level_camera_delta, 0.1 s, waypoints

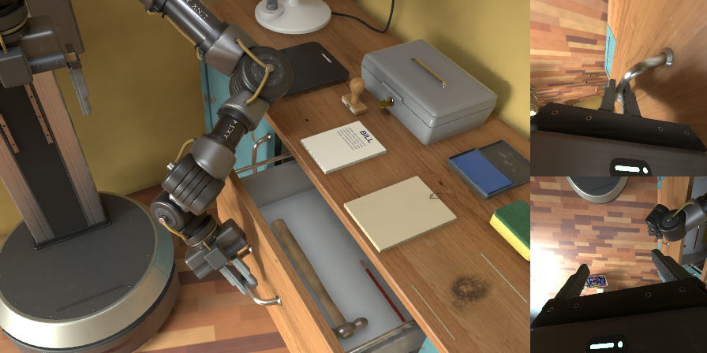R -292 406 493, 0 100 0, 90 0 43, 110. L -32 825 504, 60 73 -34, 79 -48 37, 12. Camera 904, 0 72 69, 100 0 0

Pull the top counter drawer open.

R498500499500500500500 L445500473499500501488
